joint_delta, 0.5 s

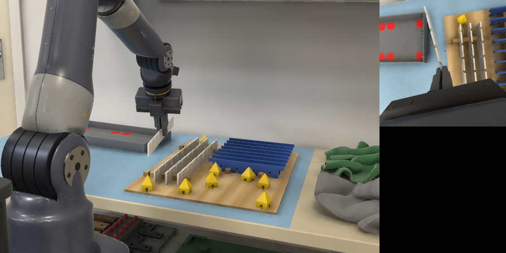R joints 3 23 98 10 35 -22, 537 -6 881, 41 8 -91, 19 -98 0, 3. Torso joints 382. Base. Camera -534 -448 1171, 92 31 -23, 33 -94 2

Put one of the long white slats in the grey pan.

R471562408573554330497 B500500500
